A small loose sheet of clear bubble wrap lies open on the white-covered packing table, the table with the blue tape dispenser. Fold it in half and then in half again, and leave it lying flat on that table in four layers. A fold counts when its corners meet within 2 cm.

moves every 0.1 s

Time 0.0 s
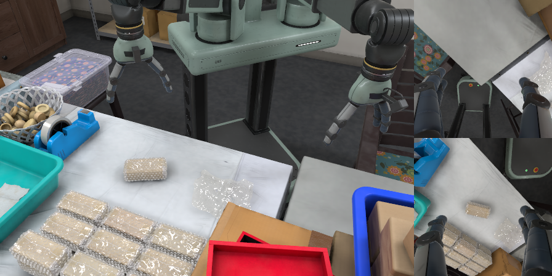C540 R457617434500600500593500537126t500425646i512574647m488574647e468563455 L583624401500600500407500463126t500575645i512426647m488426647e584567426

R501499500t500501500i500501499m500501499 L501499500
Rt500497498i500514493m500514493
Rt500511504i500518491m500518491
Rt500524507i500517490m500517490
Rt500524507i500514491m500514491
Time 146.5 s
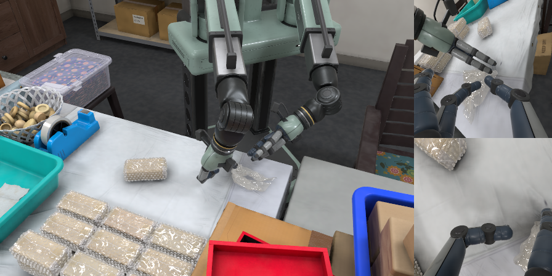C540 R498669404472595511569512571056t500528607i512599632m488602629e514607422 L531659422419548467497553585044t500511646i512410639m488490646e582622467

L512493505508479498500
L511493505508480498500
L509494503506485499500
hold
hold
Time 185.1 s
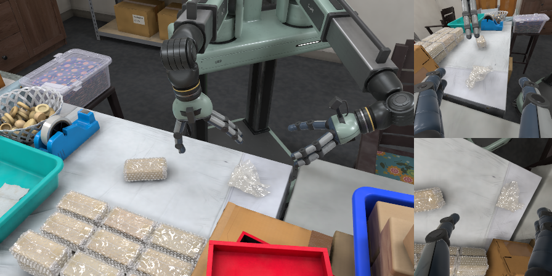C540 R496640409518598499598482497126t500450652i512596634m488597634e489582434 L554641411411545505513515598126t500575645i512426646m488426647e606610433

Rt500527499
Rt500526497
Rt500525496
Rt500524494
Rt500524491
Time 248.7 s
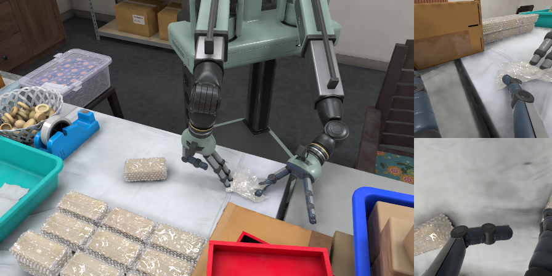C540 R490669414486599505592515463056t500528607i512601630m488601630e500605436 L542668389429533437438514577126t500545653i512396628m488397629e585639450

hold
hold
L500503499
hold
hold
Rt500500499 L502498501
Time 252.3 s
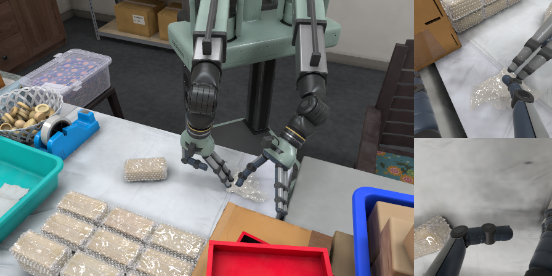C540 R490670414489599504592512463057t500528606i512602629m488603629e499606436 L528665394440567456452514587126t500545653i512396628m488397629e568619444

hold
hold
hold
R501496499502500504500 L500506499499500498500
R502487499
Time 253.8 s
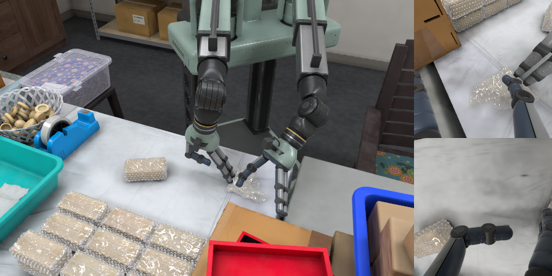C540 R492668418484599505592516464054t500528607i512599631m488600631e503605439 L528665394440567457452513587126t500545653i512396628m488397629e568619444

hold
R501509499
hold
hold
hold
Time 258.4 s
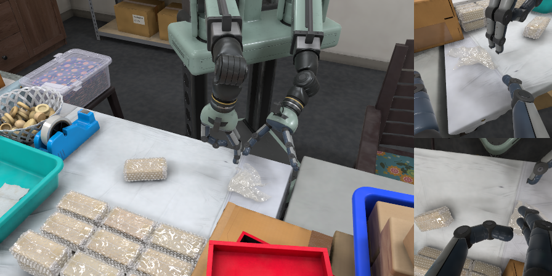C540 R502653418483598503596517480024t500528605i512570646m488570646e511592441 L536662422444552435431515571126t500546653i512396628m488397629e574621485

R488506498498512493500t500499497 L520505482494498510500
R484510496497515492500t500498498 L528508475491497515500
R485513495498513492500t500498498 L531508471490497516500
R489517493498509495500t500499497 L528507470490497514500
R493520492499505497500 L523505470492497511500
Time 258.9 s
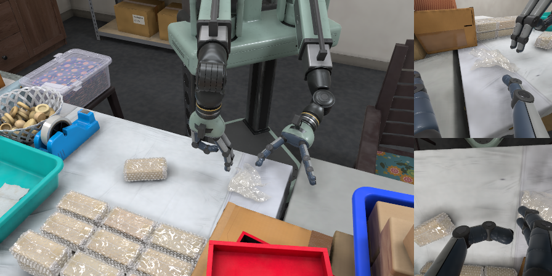C540 R497658416493600503593507464026t500526600i512569646m488570646e503595439 L546664412439534429427509568126t500546653i512396628m488397629e583632479

R496521493 L514504471
R498520494 L506503471
R500518496t500500501 L501502472
R502516497 L498501472
R503513498 L495500475
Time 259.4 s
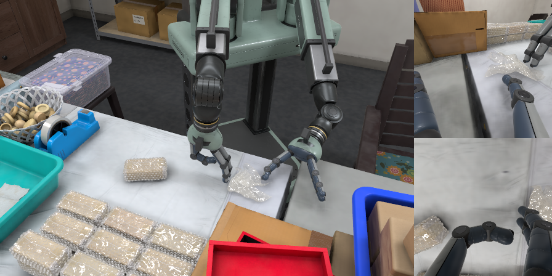C540 R496666414494600503593507463026t500526601i512569646m488570646e502602437 L548665400438529427426508566126t500546653i512396628m488397629e586637469

R504512499 L493500476
L492500478
Rt500500499 L491500479
R501501500 L489500484
R500500500 L488499489
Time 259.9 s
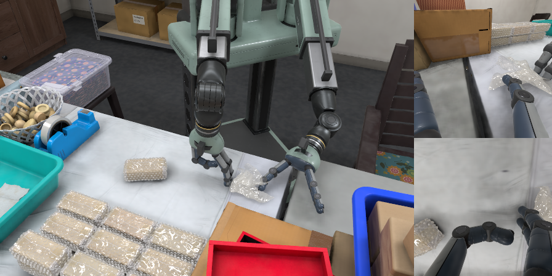C540 R497668413494600503593507463026t500526600i512569646m488570646e502604437 L544666392438529427426508566126t500546653i512396628m488397629e583638460

L486499496
Rt500500501 L486499501
L484500504
L484500506
L484500506
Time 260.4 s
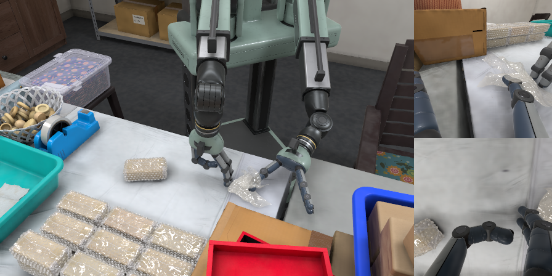C540 R497669413494600503593507463026t500526601i512569646m488569646e502604437 L538666393438529427425508566126t500546653i512396628m488397629e578638460

L485499506
L489499505
hold
hold
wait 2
Rt500501501
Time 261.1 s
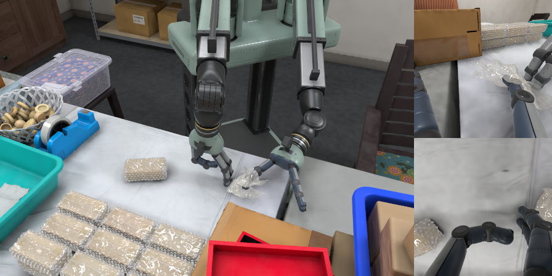C540 R497669413494600503593507463026t500526601i512569646m488569646e502604437 L535666394438529427425508566126t500546653i512396628m488397629e575638462

L498500500
L494502501
Rt500500501 L490503502
Rt500500501 L489503503
Rt500500502 L489503503
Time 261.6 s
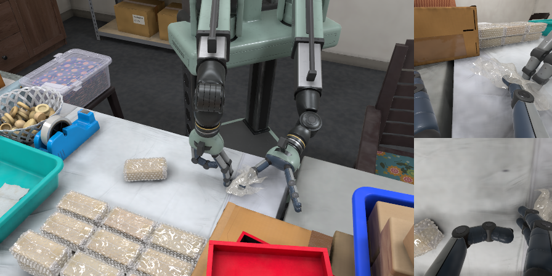C540 R497669413494600503593507463025t500527602i512569646m488569646e502604437 L532667395438529427425508566126t500546653i512396628m488397629e573639462

Rt500500501 L489502504
Rt500499497 L491503504
L493504503
L496505502
L497505501
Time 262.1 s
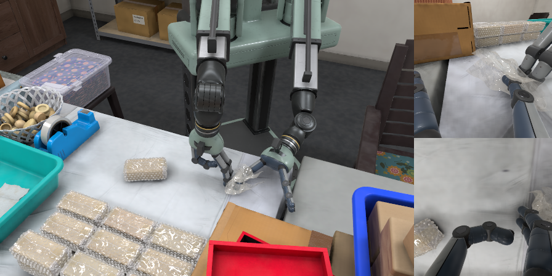C540 R497669413494600503593507463025t500526600i512569647m488569647e502604437 L529669396438529427425508566126t500545653i512396628m488397629e570640463

L498505501
L499504500499500499500
Rt500501502
Rt500501503
Rt500501503
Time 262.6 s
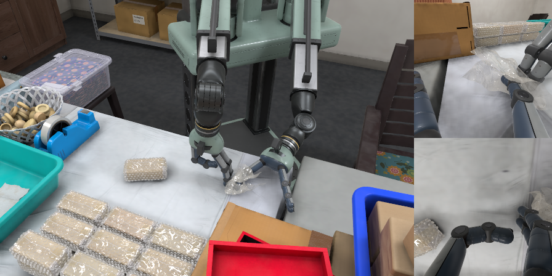C540 R497668414494600502593507463024t500527602i512569647m488569647e502605437 L529669396438528427426508566126t500543653i512396628m488397629e570641463

Rt500501503
R500498500t500500501
R499492500t500500498
R498485500t500499497
R498479499
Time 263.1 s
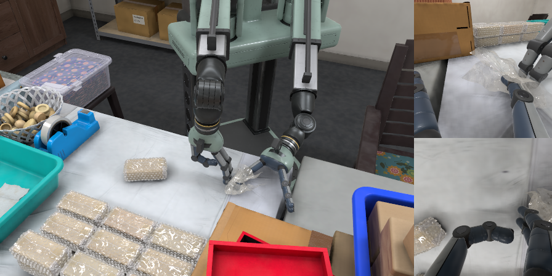C540 R497666414494600502593507463025t500527601i512569647m488569647e502603437 L529669396438528427426508566126t500543653i512396628m488397629e570641463

R499474497
R501471496
R505469493t500500501
R511471490
R518474486t500501502
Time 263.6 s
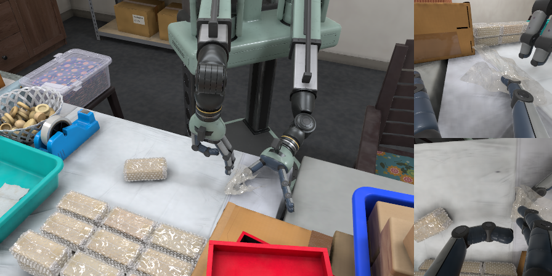C540 R498655411494600502593507463025t500527602i512569647m488569646e503594435 L529669396438528427426508566126t500543653i512396628m488397629e570641463

R524481483500500499500t500501501
R528489483500500498500t500500498
R527498485499500497500
R522505488499500496500
R514511493
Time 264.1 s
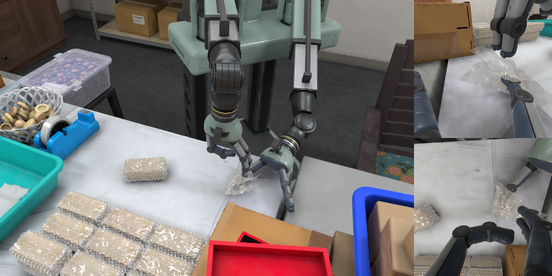C540 R508652405497600502593504463025t500527600i512569647m488569646e509591430 L529669396438528427426508566126t500543653i512396628m488397629e570641463

R507515496499500497500t500500501
R503518499499500497500
R501519500t500500502
R500518500499500498500t500500502
R499517500t500500501
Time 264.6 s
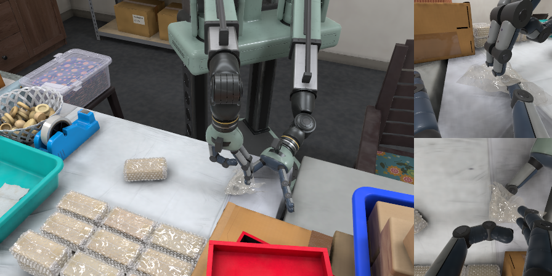C540 R509659405500600501593500463025t500527603i512569647m488569646e509596429 L529669396438528427426508566126t500543653i512396628m488397629e570641463

R499516500t500500498
R499514500t500499497
R499514500
R499513500
R499509500
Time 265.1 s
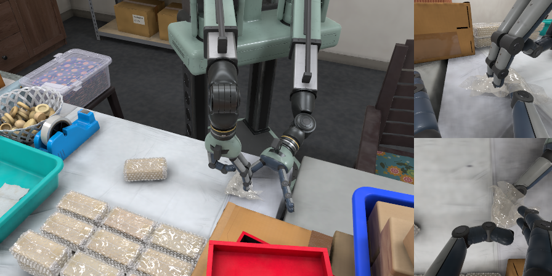C540 R509665405500600500593500463026t500526600i512569647m488570646e508601430 L529669396438528427426508566126t500543653i512396628m488397629e570641463

R500505500t500501501
hold
hold
hold
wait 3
R500501499t500500502
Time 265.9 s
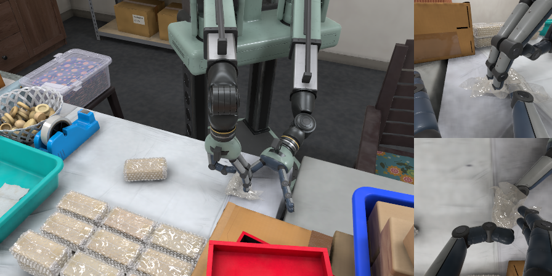C540 R509666405501600500593499463025t500527601i512569647m488570646e508602430 L529669396438528427426508566126t500543653i512396628m488397629e570641463

hold
Rt500500499
hold
Rt500500499
R500500500t500500501
Rt500500502
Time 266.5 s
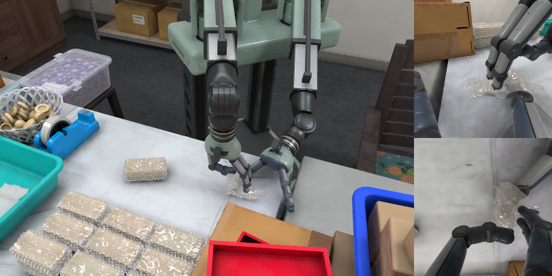C540 R509666405501600500593499463025t500527601i512569647m488570646e508603430 L529669396438528427426508566126t500543653i512396628m488397629e570641463

R500501500t500500502 L499502500
R500504500 L500501500500500500500
R500507500500500501500t500500498 L500500500
R500508500t500499498
R500507501 L500498500
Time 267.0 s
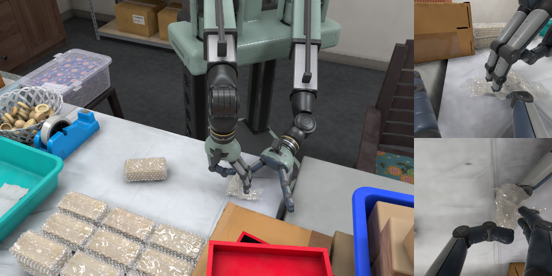C540 R509668405501600500593499463027t500527601i512570646m488571645e508604430 L528669396438528427426507566126t500543653i512396628m488397629e570641463

Rm500498501 L500495500499499498500
L499493500
R500503500t500501501 L497493501
R500503500t500501500 L495495502
L494496503
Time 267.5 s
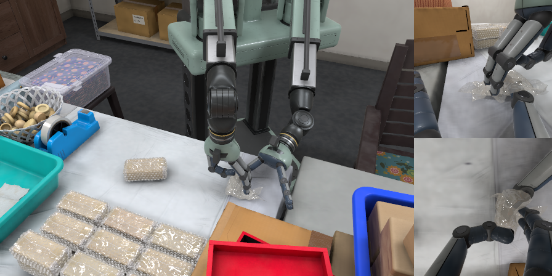C540 R509668405501600499593498463027t500527601i512570646m488572645e508604431 L527667396439529426425509566126t500545653i512396628m488397629e569639464

Rt500500499 L494497502
hold
hold
L499499501
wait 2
R500501500501500501500 L500502500
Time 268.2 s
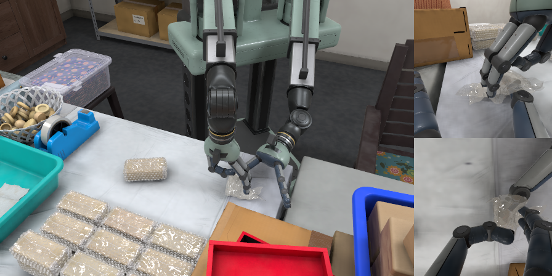C540 R509668405502600499593498463027t500527600i512570646m488572645e508604431 L526667397439529426425509566126t500544653i512396628m488397629e568639464

R500500500500500501500 L501505499
L501508499
L502508499
L502506500
R500500500
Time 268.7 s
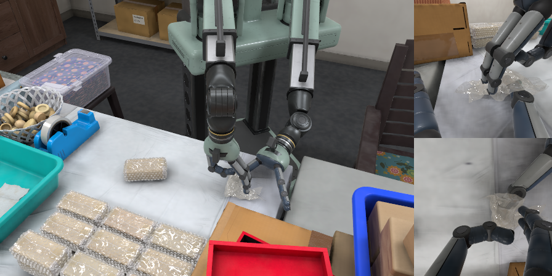C540 R509668405502600498593498463027t500527601i512570646m488572645e507604431 L526669397439528426425509566126t500545653i512396628m488397629e568641464

R501496499
R501491499501500502500
R502486499
R502484500501500502500
R500482501
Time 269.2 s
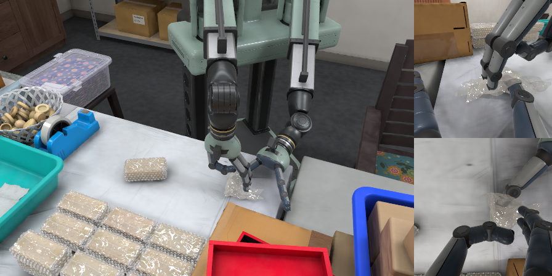C540 R509665405500600499593499464026t500527601i512570646m488570646e508601431 L526669397439528426425508566126t500545653i512396628m488397629e568641464

R497481501
R494487502
R492495502
R493503502t500500501
R496508501t500500503
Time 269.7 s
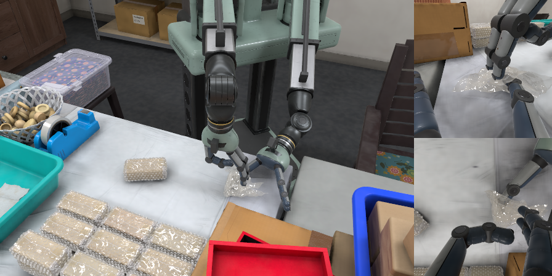C540 R507661406500600499593500464025t500527601i512570646m488570646e507598431 L526669397439528426425508566126t500545653i512396628m488397629e568641464

R498512501
R499513500t500500499
R499513500t500500498
R499512500t500500499
R500509500t500500502
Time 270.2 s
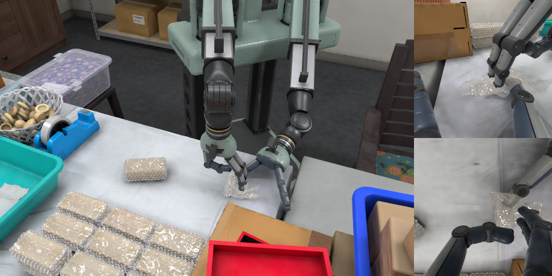C540 R506666406500600499593500464025t500527601i512570646m488570646e506602431 L526669397439528426425508566126t500545653i512396628m488397629e568641464

Rt500500501
Rt500499498
hold
hold
Rt500500501 L501502500
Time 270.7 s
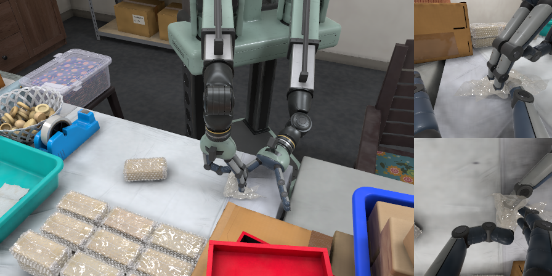C540 R506667406500600499593500463026t500526600i512570646m488570646e506603431 L526669397439528426425508566126t500545653i512396628m488397629e568641464

R500501500501500501500t500501502
R500503500t500501502 L500500500500500500500
R501504500502500501500 L499498500
R501504500t500500499 L499495501500500499500
L499493501
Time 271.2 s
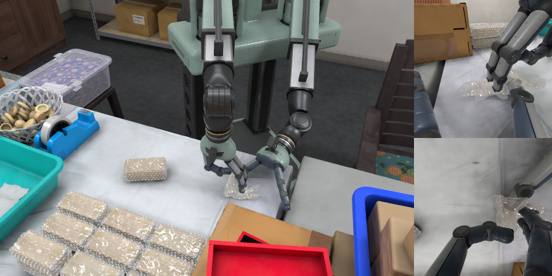C540 R506668406500600500593500463026t500527602i512570646m488571646e506604431 L526668397439528426425508566126t500545653i512396628m488397629e568641464

L499493501
Rt500500501 L500495502
Rt500500502 L503498503
L506499506
L509499510
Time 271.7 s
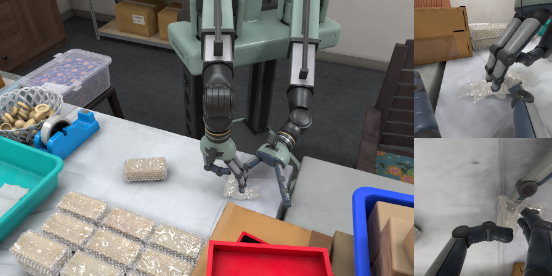C540 R506668406501600500593499463026t500527603i512570646m488571646e506604431 L527667398439529426425509566126t500546653i512396628m488397629e568639465

Rt500500499 L509498513
L510498515
L511497516
L513497517
Rt500500501 L515496517
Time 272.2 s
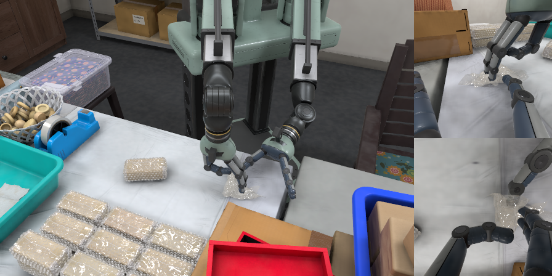C540 R506668406501600500593499463026t500527602i512570646m488571646e506604431 L531666404439529426425509566126t500546653i512396628m488397629e571638471

L516496517
L516496520
L516495524
L516495528
Rt500500499 L516495530
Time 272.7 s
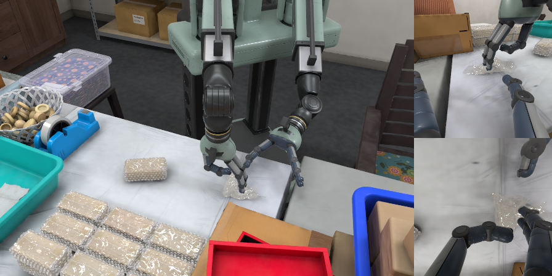C540 R506668406501600500593499463026t500527603i512570646m488571646e506604431 L537664414439529426425509566126t500546653i512396628m488397629e577636480

L513496525
Rt500501500 L509498516
Rt500500501
hold
Rt500500501
L500499500
R500501500t500500501
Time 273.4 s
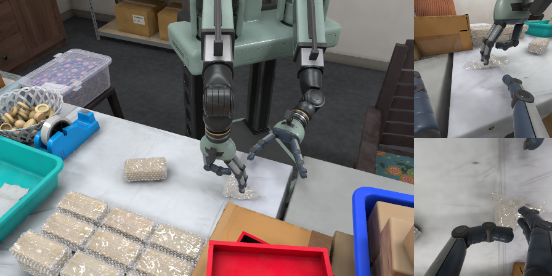C540 R506668406501600500593499463025t500528603i512570646m488571646e506604431 L540664419439529426425509566126t500546653i512396628m488397629e580635486

R500496500501499501500t500500502
R501490500t500500501
R501485500t500500498
R501483500
R501481500
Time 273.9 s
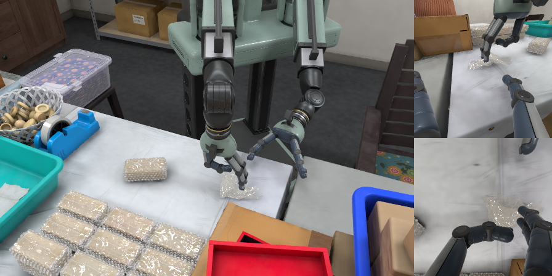C540 R506664406500600501593500464025t500528603i512570646m488570646e506601431 L540664419439529426425509566126t500546653i512396628m488397629e580635486

R501480501t500500501
R500478503501500502500t500500501
R499476506501500503500t500499497
R497477511501500504500t500499497
R494482516501500504500t500499497
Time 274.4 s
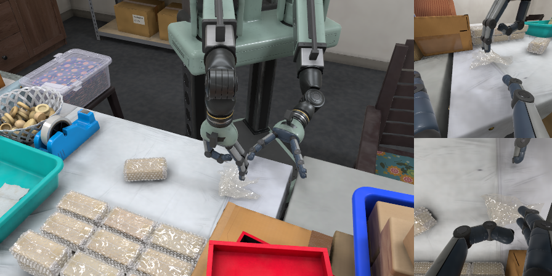C540 R506656408498600501593503464026t500527601i512569646m488569646e507594432 L540664419439529426425509566126t500546653i512396628m488397629e579635486

R491487522502500504500
R490492525502500504500
R492496520
R495498512t500500501
hold
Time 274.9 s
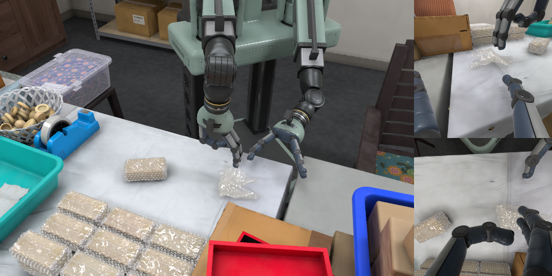C540 R502652415493600503593508464026t500526600i512569646m488569646e507592439 L540664419439529426425509566126t500546653i512396628m488397629e580635486

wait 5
R501499500
R501498501
Rt500500501
hold
hold
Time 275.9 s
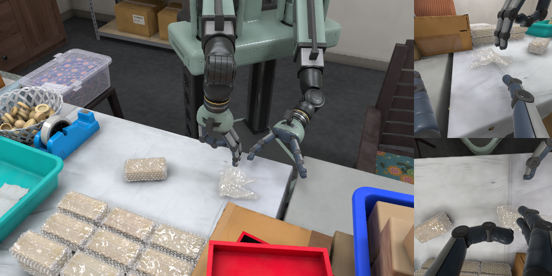C540 R502652416493600503593508464026t500527601i512569646m488569646e507591439 L540664419439529426425509566126t500546653i512396628m488397629e579635486

R493502493500496500500t500501501 L498488494504504494500
R485504487500492501500 L496476486507507488500
R479505482500489501500t500501501 L494468480510510484500
R477506480500488502500t500500501 L494467475511510482500
R477506480500487502500t500500502 L492471467511512482500
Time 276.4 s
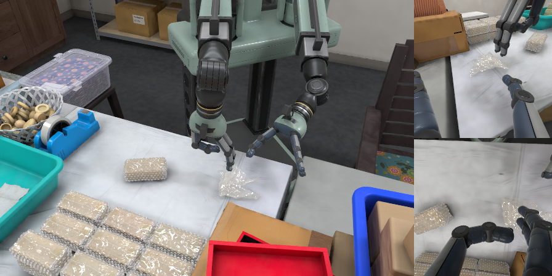C540 R497654411492600503596509474025t500528603i512569646m488569646e503593435 L538656414437544436433513574126t500546653i512396628m488397629e578622477

R478506481500488502500t500500501 L490477459511513482500
R484504487500491501500t500499497 L488483454511514483500
R491501492t500499497 L486487453511513484500
Rt500499497 L487496458508509488500
L488506465
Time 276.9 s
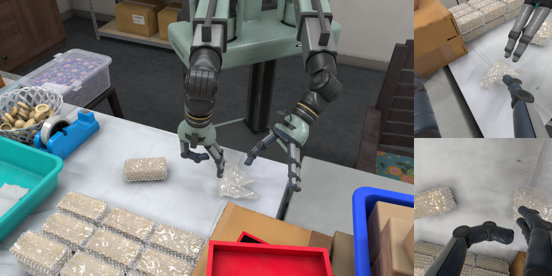C540 R491655406490600502598510485026t500527601i512569646m488569646e499594430 L533650397440566455451514586126t500546653i512396628m488397629e573607450

L491514475
L494518483
Rt500500501 L498520490
Rt500501502 L500520495
L501519497
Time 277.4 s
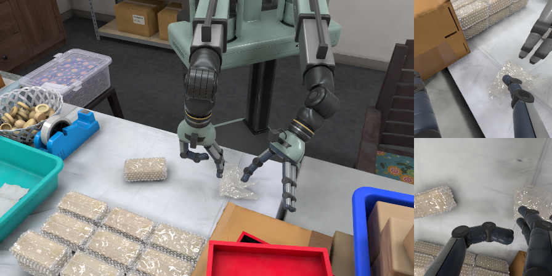C540 R490655406490599502598510485026t500527601i512569646m488569646e499594430 L530657390441568457452514587126t500546653i512396628m488397629e570612441

L502518499
L502516499
L502513500
L501512500
Rt500500501 L501511500500501500500
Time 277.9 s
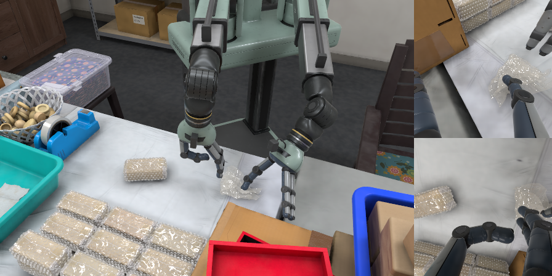C540 R490655406490599502598510485025t500527602i512569646m488569646e499594430 L531664390441568456452514587126t500546653i512396628m488397629e570617440

Rt500499500 L501507500
Rt500499497
L501502500500500500500
hold
hold
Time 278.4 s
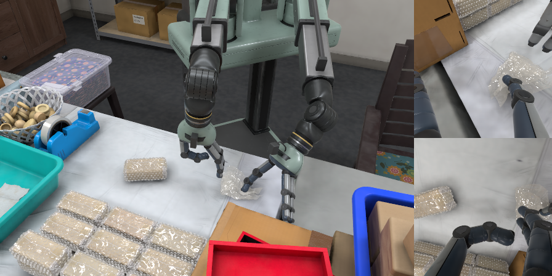C540 R490655406490599502598510485026t500526599i512569646m488569646e499594430 L531665389440567457453513587126t500546653i512396628m488397629e571619440

R504504497500499500500
R507510493500498500500t500500501
R507514492
R505515493500498500500
R502516496
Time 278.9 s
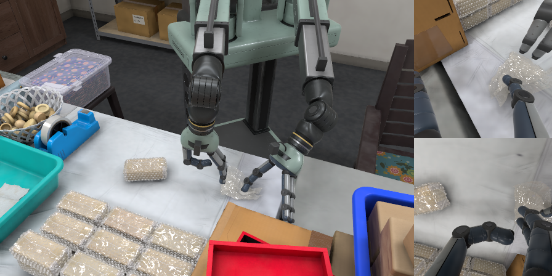C540 R492660404490599502599510487026t500526600i512569646m488569646e500597428 L531665389440567457453513587126t500546653i512396628m488397629e571619440

R501516499
R499514501
R498512501
R498511501
R498510501t500500501
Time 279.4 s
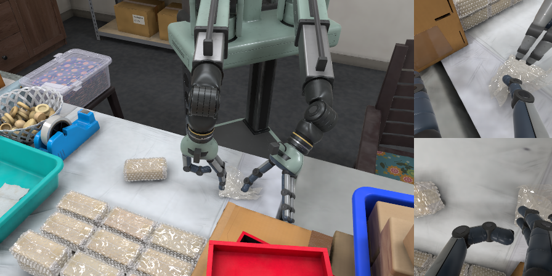C540 R492665404490600501599510487026t500527600i512570646m488570646e500602428 L531665389440567457453513587126t500546653i512396628m488397629e571619440

R498510501
R498510501500500501500
R499511501t500500501
R499512501
hold
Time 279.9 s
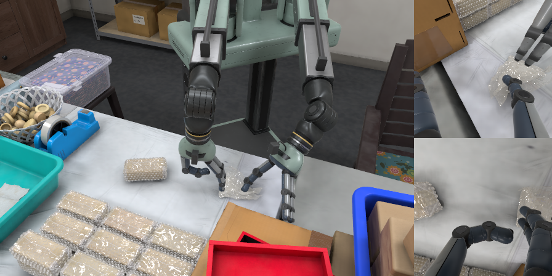C540 R491667404493600500599507487028t500526602i512572645m488572645e498603428 L531665390440567457453513587126t500546653i512396628m488397629e571619440

Rt500500499
hold
hold
R501497500
R501488499
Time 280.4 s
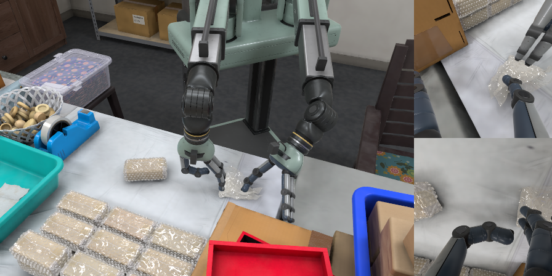C540 R491666404494600500599506487028t500527600i512572645m488572645e497603428 L531665390440567457453513587126t500546653i512396628m488397629e571619440

R500489496 L500501500
R498495493
R498503493
R498509496
R499513498
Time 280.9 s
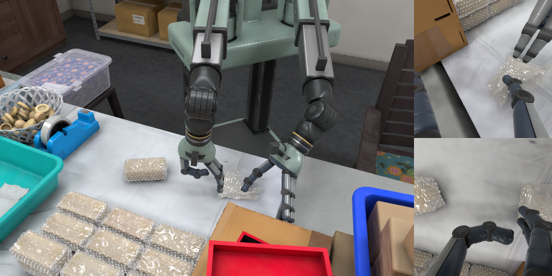C540 R490666402490600501599510488027t500526601i512570646m488570646e498603426 L531665390440567457453513587126t500546653i512396628m488397629e571619440

R499513500
R500505500
R500497500
R501491502
R502488506
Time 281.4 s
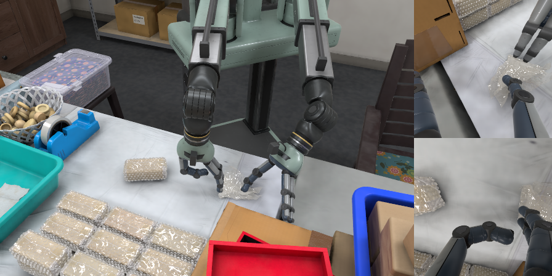C540 R490665402491600501599509488027t500526601i512570646m488571646e498603426 L531665390440568457453513587126t500546653i512396628m488397629e571619440

R503489514
R503493520
R503499521
R502505517
R501510510
